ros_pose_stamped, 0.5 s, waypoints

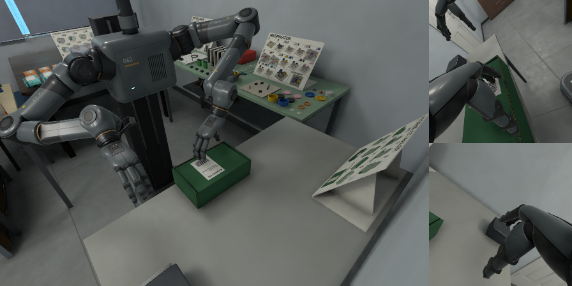R 543 -266 984, 34 -1 -94, 94 -3 34, 96, tips 16 -13 122, 29 103 124, 6 107 125, -18 107 121. L 463 38 904, -1 6 -100, -15 99 6, 96, tips 17 13 122, 29 -106 123, 6 -107 125, -18 -107 121. Base. Camera 1012 -360 1458, -62 48 -62, 64 77 -4
right_pose: {position: {x: 0.5432, y: -0.2664, z: 0.9837}, orientation: {x: 0.706, y: 0.686, z: 0.123, w: 0.124}}
right_gripper: {position: 0.0960}
right_thumb: {thumb_x: 0.0164, thumb_y: -0.0127, thumb_z: 0.1219}
right_index: {index_x: 0.0288, index_y: 0.1033, index_z: 0.1244}
right_middle: {middle_x: 0.0056, middle_y: 0.1073, middle_z: 0.1248}
right_ring: {ring_x: -0.0180, ring_y: 0.1071, ring_z: 0.1209}
left_pose: {position: {x: 0.4629, y: 0.0381, z: 0.9035}, orientation: {x: 0.074, y: -0.997, z: -0.030, w: 0.001}}
left_gripper: {position: 0.0960}
left_thumb: {thumb_x: 0.0173, thumb_y: 0.0126, thumb_z: 0.1220}
left_index: {index_x: 0.0291, index_y: -0.1059, index_z: 0.1230}
left_middle: {middle_x: 0.0056, middle_y: -0.1073, middle_z: 0.1252}
left_ring: {ring_x: -0.0180, ring_y: -0.1068, ring_z: 0.1209}
base: {forward: 0.0000, left: 0.0000, turn_left: 0.000}

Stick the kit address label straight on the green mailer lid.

right_pose: {position: {x: 0.5440, y: -0.2667, z: 0.9832}, orientation: {x: 0.706, y: 0.686, z: 0.122, w: 0.123}}
right_thumb: {thumb_x: 0.0165, thumb_y: -0.0128, thumb_z: 0.1221}
right_index: {index_x: 0.0288, index_y: 0.1062, index_z: 0.1233}
right_middle: {middle_x: 0.0056, middle_y: 0.1075, middle_z: 0.1248}
right_ring: {ring_x: -0.0184, ring_y: 0.1071, ring_z: 0.1206}
left_pose: {position: {x: 0.4627, y: 0.0375, z: 0.8934}, orientation: {x: 0.074, y: -0.997, z: -0.030, w: 0.002}}
left_thumb: {thumb_x: 0.0175, thumb_y: 0.0123, thumb_z: 0.1220}
left_index: {index_x: 0.0292, index_y: -0.1060, index_z: 0.1230}
left_middle: {middle_x: 0.0056, middle_y: -0.1068, middle_z: 0.1245}
left_ring: {ring_x: -0.0182, ring_y: -0.1066, ring_z: 0.1206}
base: {forward: -0.0001, left: 0.0000, turn_left: 0.000}
